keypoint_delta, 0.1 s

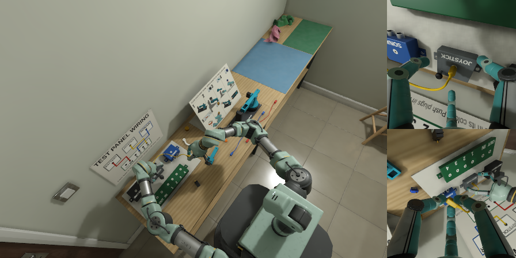R -123 1054 475, -53 85 1, -85 -53 1, 16, tips 0 -21 147, 13 6 149, -12 6 149. L -368 1180 446, -2 94 34, 2 34 -94, 100, tips 0 63 147, 48 -28 147, -48 -27 147. Base. Camera 2069, -9 85 52, 99 10 0

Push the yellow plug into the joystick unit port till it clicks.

R498501500488491501514508501t500500500i496499498m504500499 L499505499500505487499494516t500513498i504498500m496498499 B500500500
